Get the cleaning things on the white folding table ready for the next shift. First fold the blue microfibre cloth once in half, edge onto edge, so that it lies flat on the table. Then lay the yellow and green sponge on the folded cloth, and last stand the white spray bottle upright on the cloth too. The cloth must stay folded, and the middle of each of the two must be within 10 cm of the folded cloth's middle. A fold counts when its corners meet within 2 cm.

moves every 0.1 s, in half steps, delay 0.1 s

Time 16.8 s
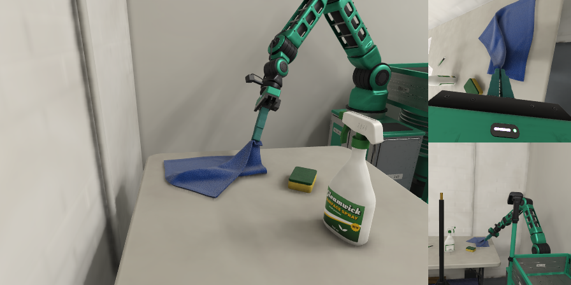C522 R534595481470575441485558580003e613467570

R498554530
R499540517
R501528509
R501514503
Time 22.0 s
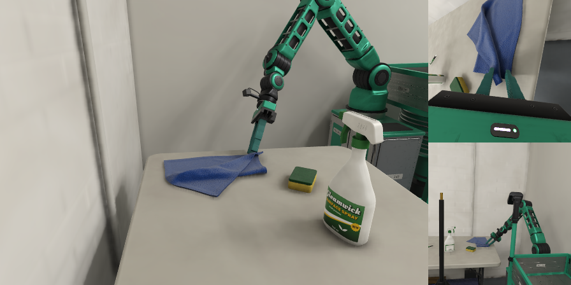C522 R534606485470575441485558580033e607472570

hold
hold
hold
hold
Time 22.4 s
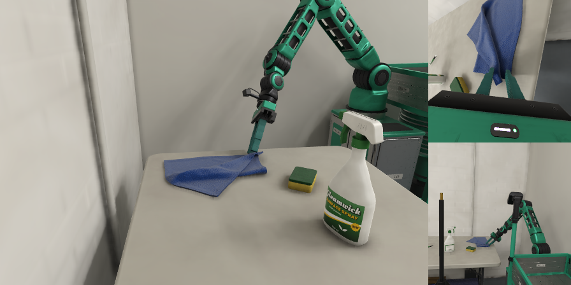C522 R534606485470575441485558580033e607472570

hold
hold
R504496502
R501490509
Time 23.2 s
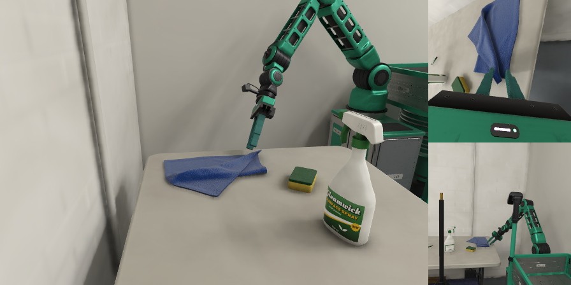C522 R533600490470575441485558580033e610468574

R496426498501498503500
R496438474505494509500
R492466453510488517497
R489482434516484524500
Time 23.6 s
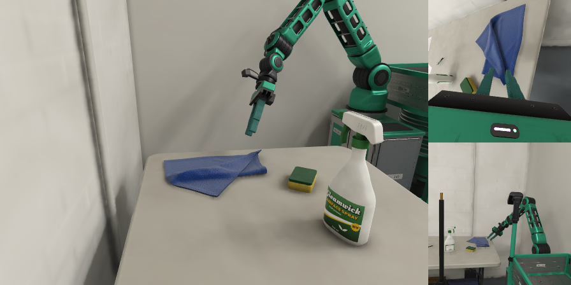C522 R531588486468575442477553581033e617463573

R486492427517482527500
R486496420517482527500
R484500419517484527500
R486498416517482527500
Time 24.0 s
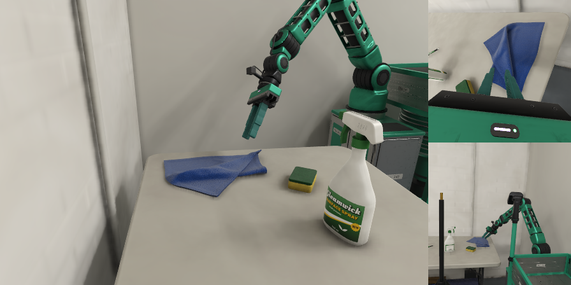C522 R528587469461575447457536583030e617466560

R484500419517482527500
R485498418517482527500
R486498416517482527500
R486496420515484526497
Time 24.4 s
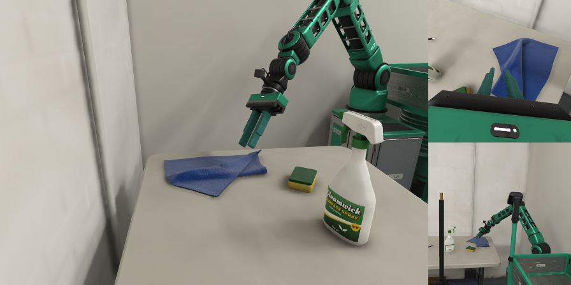C522 R524587453455574450442519579030e617471549

R488498425513484525500
R491498444511488520500
R493496465507492514500
R499496482
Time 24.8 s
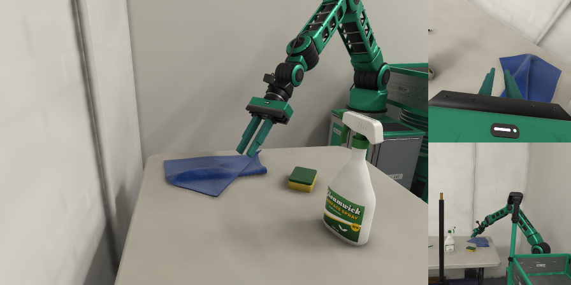C522 R521587438449571452432501573027e618478536

hold
hold
hold
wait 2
R492502494503498499500
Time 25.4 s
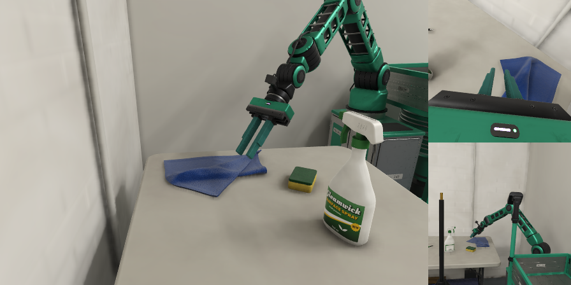C522 R521587438448570451432500573027e618478535

R479510487503496497500
R461524475506492496500
R445530466508490492500
R435536459508488491500
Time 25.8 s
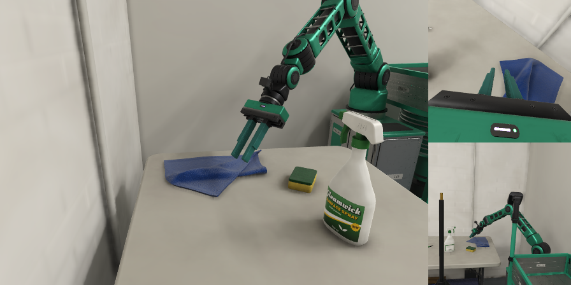C522 R515591434452574452429499570027e612488531

R435534459508488492500
R446540464507488494500
R458542471506492496500
R475538483503496499500
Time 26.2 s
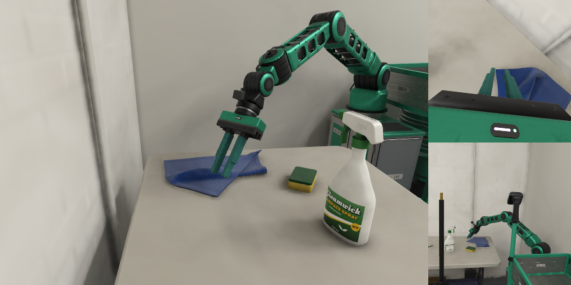C522 R501600425461579453423500564027e602510525

R493530491
R501514498
hold
hold
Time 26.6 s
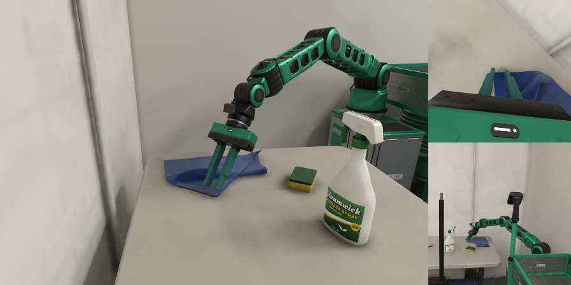C522 R499606423462580453422500563027e600515523

hold
R504498502
R504502502
R504506502499500497500
R504510502
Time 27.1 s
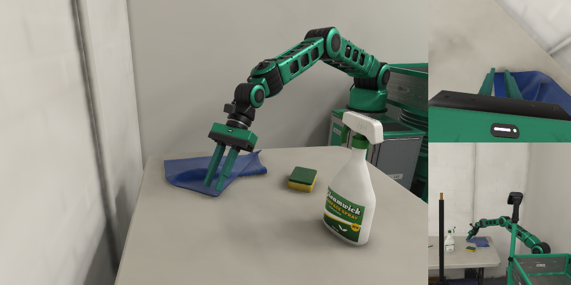C522 R499606423462580453422500563027e600516523

R502510501
R504510500
R504508502
R504508502
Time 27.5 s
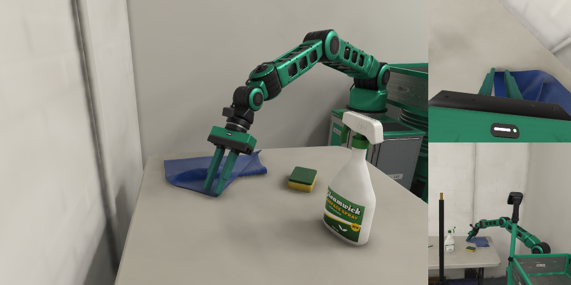C522 R499609423463580453422501563027e599517523

R504510502
R504498502500500500490
R504498502500500500490
R504500502500500500490
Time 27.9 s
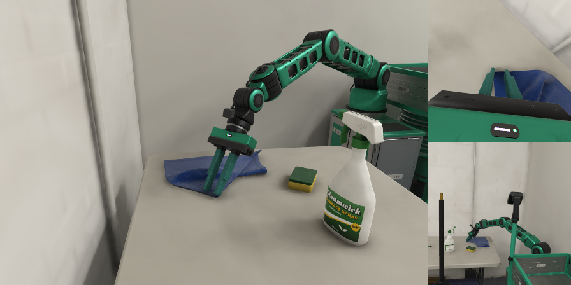C522 R499609423462580453422501563027e599517523

hold
hold
hold
R504500502500500500491
R504500502500500500491
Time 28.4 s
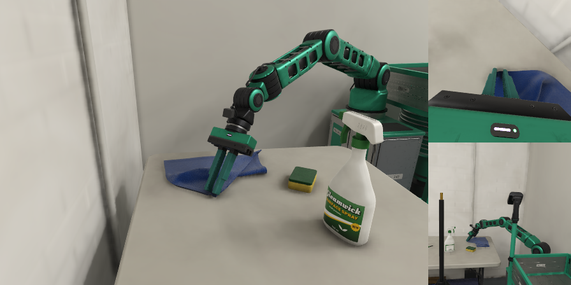C522 R499609423462580453422501563018e599517523

R504498502500500500491
hold
hold
R504500500
R504500500502500501495
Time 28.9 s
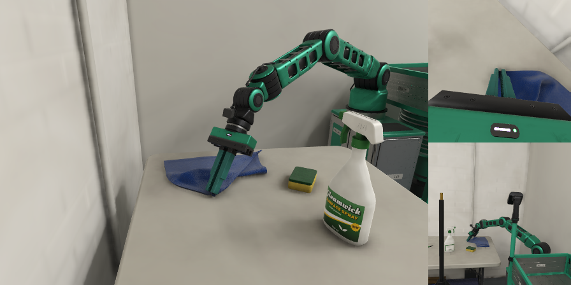C522 R499609423462580453422501563008e599517523

hold
hold
hold
R499490506499500497500
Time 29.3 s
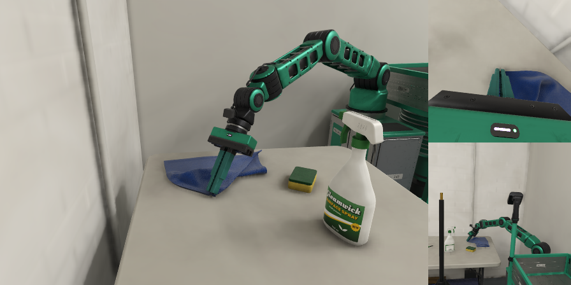C522 R499609423462580453422500563004e600517523

R494478515497502497500
R485460526494506498500
R479450534493508497500
R472446540489514491500
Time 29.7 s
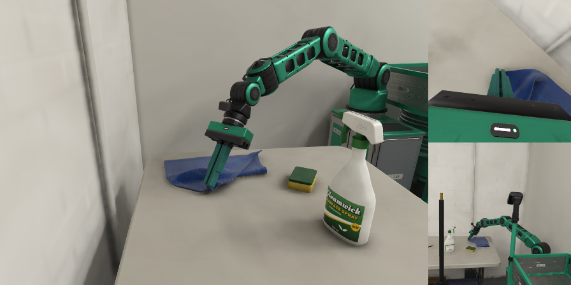C522 R495602428462579452425504566004e598513528

R468448545485522485500
R462442553483526484500
R460438559480526485500
R457444560480526485500
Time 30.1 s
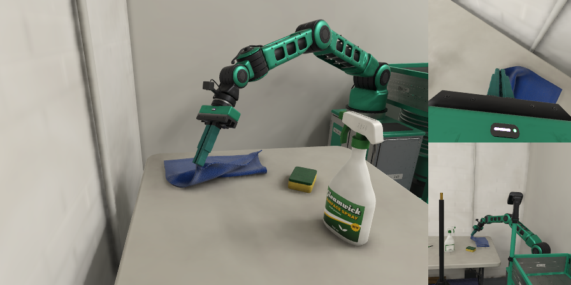C522 R486590439462577449439520576004e594508538

R458452558480526485500
R457468560481526483500
R456490562481526483500
R456514562480526485500
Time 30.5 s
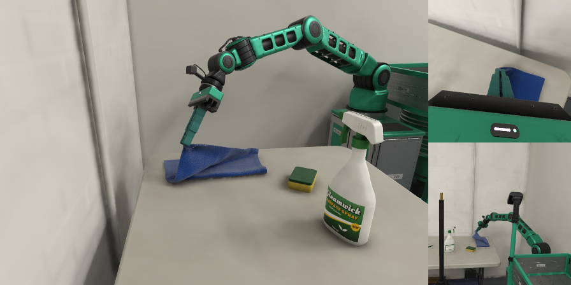C522 R476584452461575446458538583004e588507549

R455526566480526485500
R459534561480526485500
R461538555480524485500
R470536546487518490500
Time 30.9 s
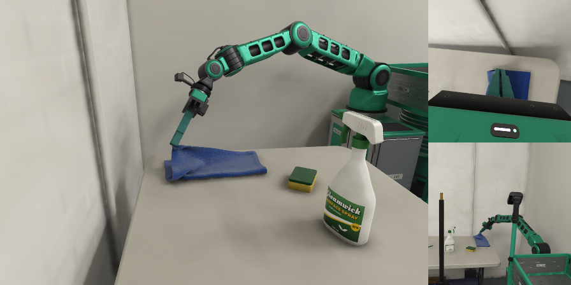C522 R466591465459571443479553582003e582513559

R478538536493510495500
R483538530496506498500
R484544528496504498500
R490534519
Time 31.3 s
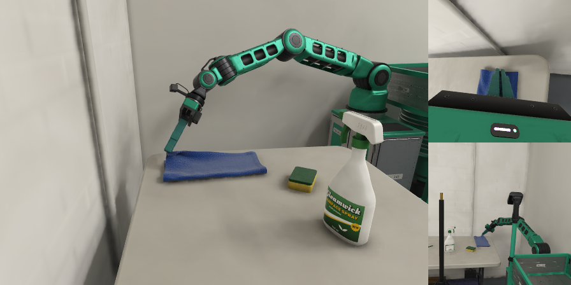C522 R462599471458570443485557581003e579518562

R493526517498502499530
R499508508
hold
hold
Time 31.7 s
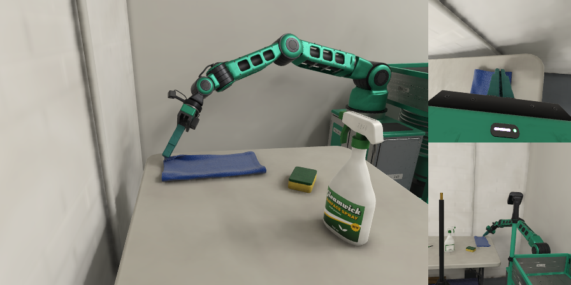C522 R460604474458570442486558580021e577522564

R504498500
hold
hold
hold
R502490512
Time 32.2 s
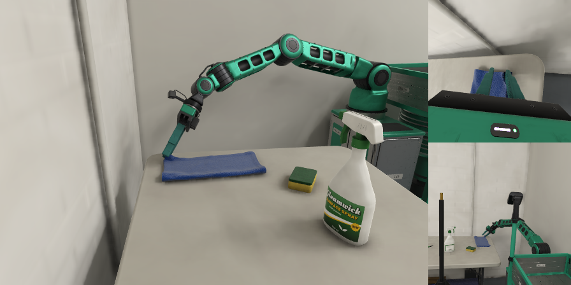C522 R460604473457570443486558580033e577522564

R501480522
R500462530
R501448529
R506430522
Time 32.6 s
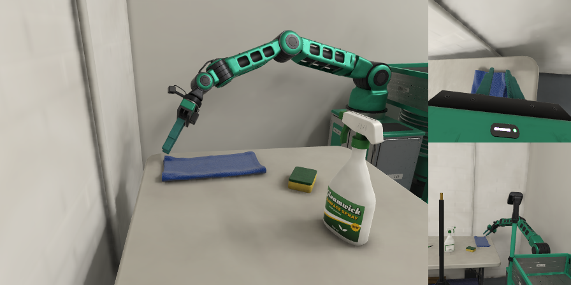C522 R459599478457570443486558580033e578519567

R521422507503500499517
R544426495512500497500
R566442487525500491535
R587456478531500489500
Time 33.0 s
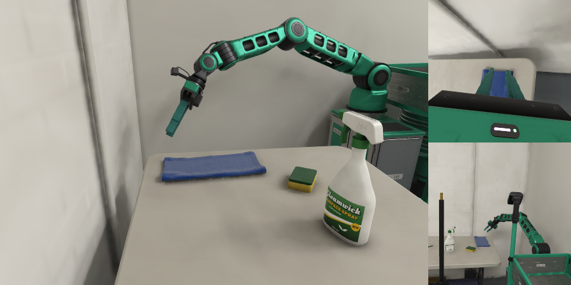C522 R465585479459574447487553584033e582507568

R602462476535500489540
R605464477536502487522
R608464472536502487532
R603464477536500487500
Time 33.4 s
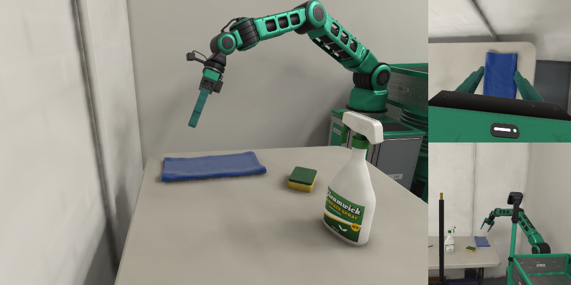C522 R488576474466589469492530595107e598490551

R607464474536500487516
R599464477535500489500
R592468478531500489505
R569476486523500492500
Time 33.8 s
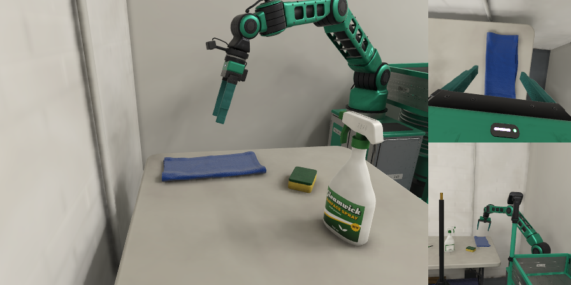C522 R508569468474596491493507599128e611486534

R543486492515502495500
R521494496
hold
R503498503503500499500
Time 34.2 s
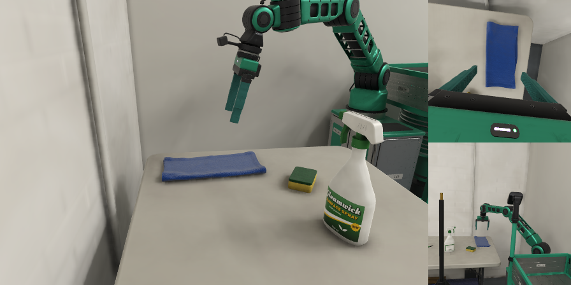C522 R513567467475597498494501600128e615487529

hold
hold
hold
hold
hold
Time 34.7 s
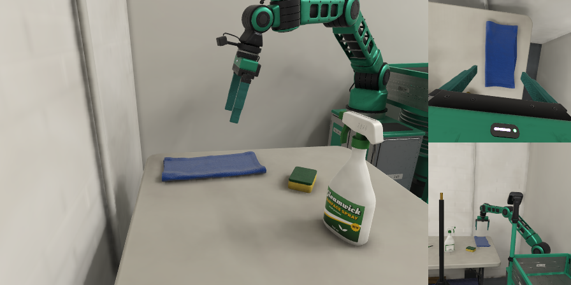C522 R514567467476597499493500600128e615488528

R504500502
hold
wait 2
R512502497500494500500
R524506490500486500495
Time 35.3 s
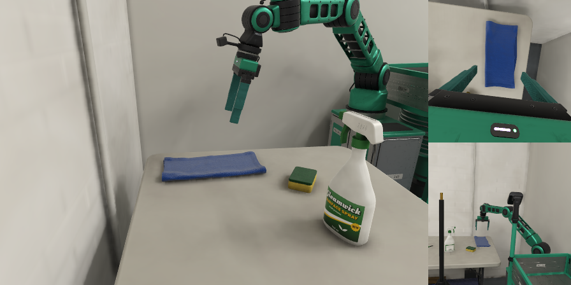C522 R514568467476597498492500600128e615487529

R543512481500478500500
R556516476500470500491
R565518471500466500500
R565520471500464500496
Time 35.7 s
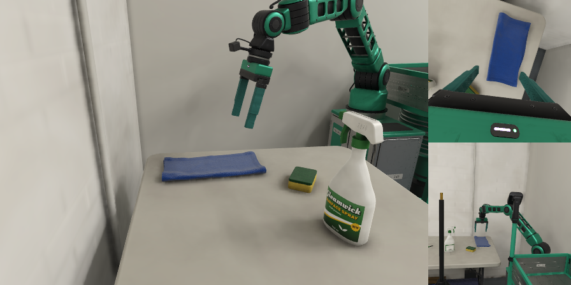C522 R525571462477597494471499596119e619480532

R567520470499464497500
R566520472499464497497
R567520470501464498500
R568522468501464498496
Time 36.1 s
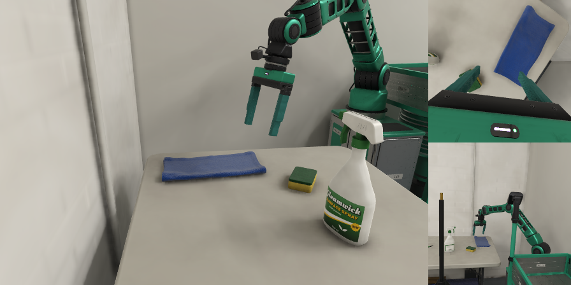C522 R539576455480597488446499584112e624475534

R567520470501464498500
R564518473501464498496
R570522469501462498500
R565522471498464499496
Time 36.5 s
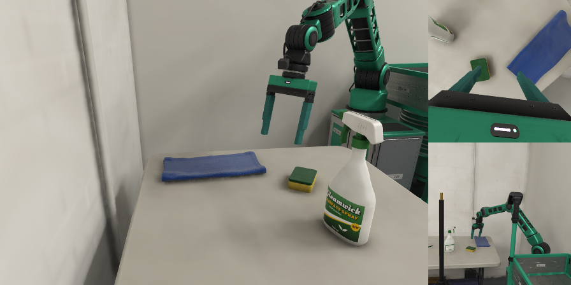C522 R552581449485598484425499567104e628473533

R566520472498464499500
R560516476501468498500
R551514478501474498500
R531510487501484498500
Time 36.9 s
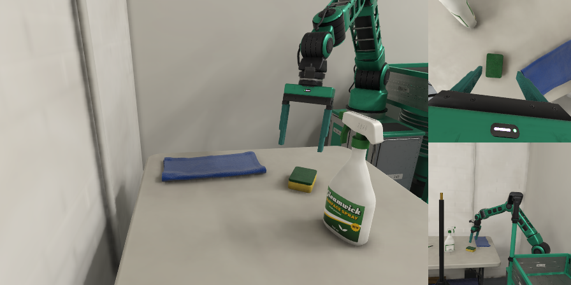C522 R565586443490598481412500547100e631472532

R515504495
R507500499500498500500
hold
hold
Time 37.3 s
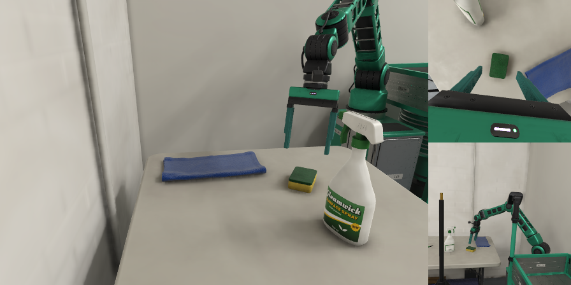C522 R567586443491598481410500544100e631472531

hold
hold
R501496498
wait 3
R503508499
R502520496
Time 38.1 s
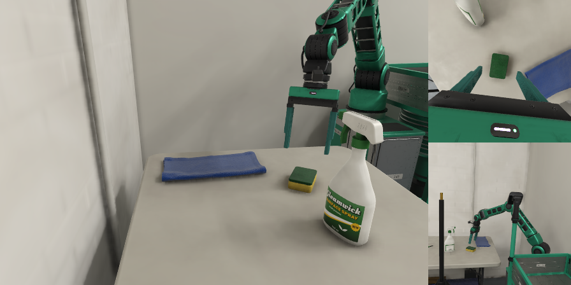C522 R566586442491598481410500544100e631472531

R499540493500502500500
R498552490
R500556489500502500500
R499552491
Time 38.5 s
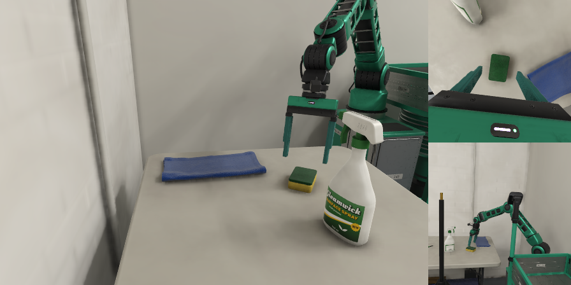C522 R566596441491598481411501545100e628477527

R499548493
R500544496
R502534496
R501524498
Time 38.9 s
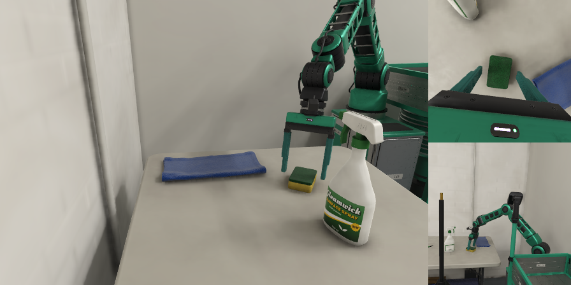C522 R565606439491598481411501545100e625482524

hold
R502502501
hold
R502498501499500502460
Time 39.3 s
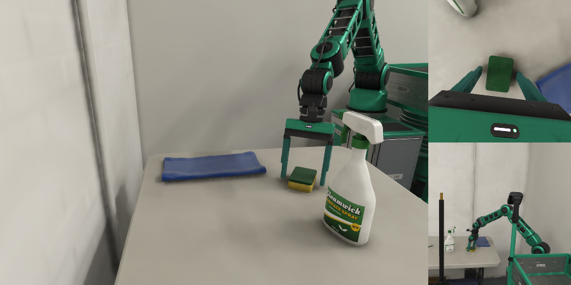C522 R565609439491598481411501545100e625483524

R503498499499500502460
R503498499500500500460
R502498501500502500461
hold
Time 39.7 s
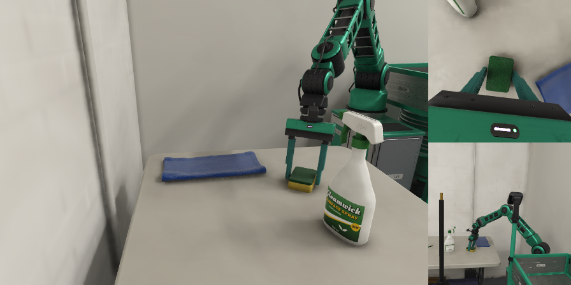C522 R565609439491598481411500545061e625483523

R502498501500500500500
hold
hold
R504494502
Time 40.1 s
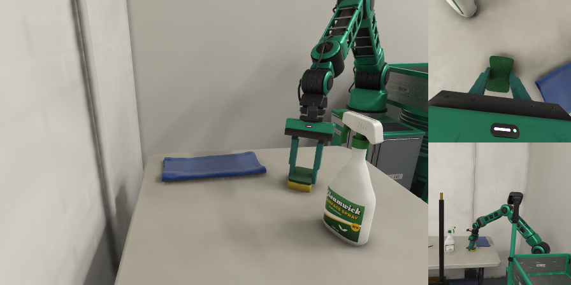C522 R565609439491598481411500546053e625483524

R504486502500500500497
R502470501500500500497
R502452501
R504440502
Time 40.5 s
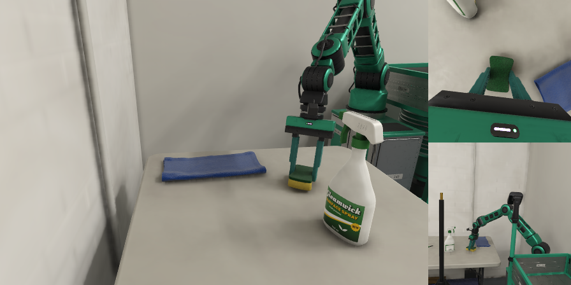C522 R565604439491598481411500546052e626480525

R504438502
R504446502
R504462502
R504480502
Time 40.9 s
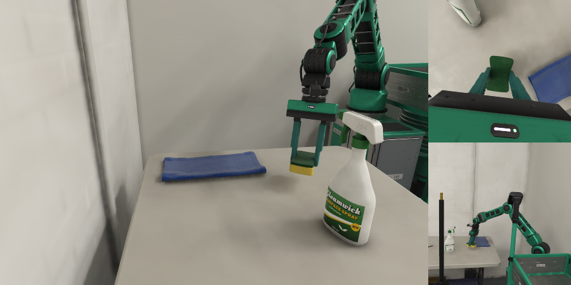C522 R565593440491598481411500546052e629476528

R503492499
hold
hold
R502498501
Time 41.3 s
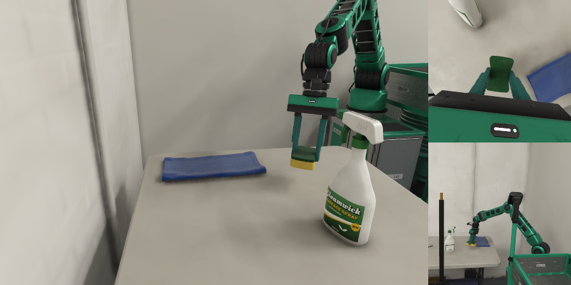C522 R565591439491598481411500546052e629475528

R496498505500502500500
R487498510500508500500
R470498520500516500500
R451496529500526500500
R436496538500532500500
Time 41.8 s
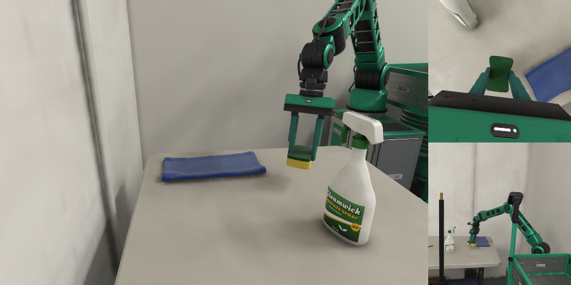C522 R560591442489598482415500553052e627476529

R435496540500534500500
R432496543502536501500
R430496542502536501500
R430496542499534502500
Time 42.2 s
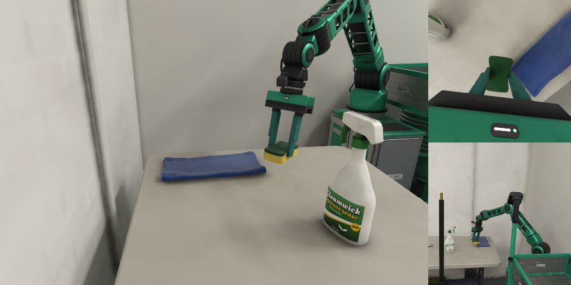C522 R547591450486598485429500571052e623478531

R429498544499534502500
R432496543500536500500
R433496541502536501500
R434498542502536501500
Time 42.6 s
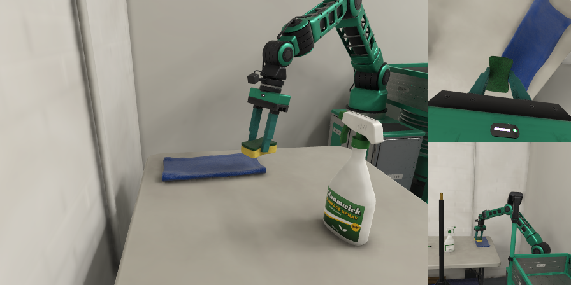C522 R530590460482598490454500589052e615484532

R441500536500534500500
R446504536499534502500
R455512529501528503500
R465528522501518503500
